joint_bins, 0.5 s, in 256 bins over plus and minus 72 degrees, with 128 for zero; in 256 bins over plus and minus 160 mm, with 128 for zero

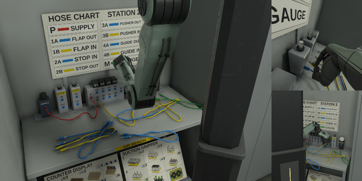R joints 55 19 80 -36 -81 89, 337 -563 88, 18 -21 -96, -75 -66 0, 0, tips 22 42 130, 25 67 133, 8 54 76, -14 52 67. Torso joints 761. Base. Camera -57 642 733, 28 -84 -46, -95 -32 0

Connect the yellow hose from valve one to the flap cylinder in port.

127 133 121 127 129 131 0 129 129 128 128 129 129 128 128 127 128 128 128 128 128 128 128
